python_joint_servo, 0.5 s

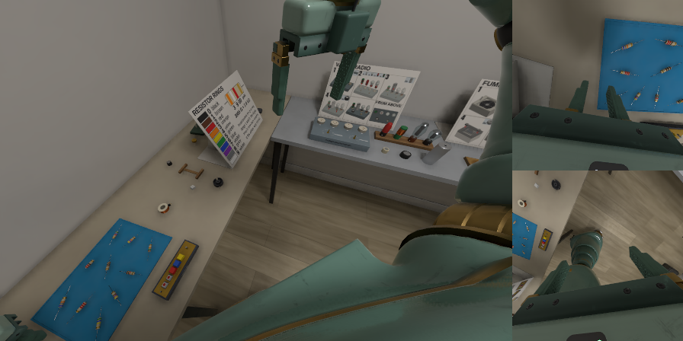R joints 130 54 -88 118 -107 135 -161, 341 -230 462, 0 0 -100, 0 -100 0, 110. L joints 80 96 -111 128 83 -71 98, 270 436 90, 5 4 -100, 63 -78 0, 34. Torso joints 375. Base. Camera 123 -32 607, 58 -26 -77, -41 -91 0
right.servo_j([2.270, 0.939, -1.528, 2.056, -1.864, 2.358, -2.811])
right.gripper.move(0.110)
left.servo_j([1.394, 1.674, -1.932, 2.225, 1.441, -1.233, 1.707])
left.gripper.move(0.034)
torso.move(0.375)
base.move(0.000, 0.000, 0.000)

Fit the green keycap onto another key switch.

right.servo_j([2.268, 0.938, -1.529, 2.058, -1.865, 2.356, -2.809])
left.servo_j([1.482, 1.875, -1.992, 1.936, 1.588, -1.159, 1.808])
